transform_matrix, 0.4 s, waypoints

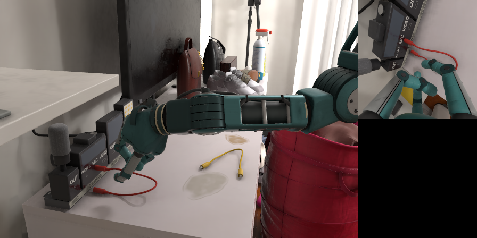R 622 -171 77, 42 -39 -82, -60 56 -57, 29, tips 0 29 106, 17 10 153, -17 10 152. Base. Camera 688 456 405, -28 -90 -33, -96 30 0
matrix: -0.680 -0.600 0.421 0.622 -0.733 0.557 -0.390 -0.171 -0.001 -0.574 -0.819 0.077; gripper: 0.029; thumb: 0.000 0.029 0.106; index: 0.017 0.010 0.153; middle: -0.017 0.010 0.152
base: 0.000 0.000 0.000

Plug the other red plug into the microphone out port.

matrix: -0.700 -0.584 0.411 0.654 -0.714 0.573 -0.402 -0.189 0.000 -0.575 -0.818 0.041; gripper: 0.028; thumb: 0.000 0.029 0.105; index: 0.017 0.009 0.153; middle: -0.016 0.009 0.152
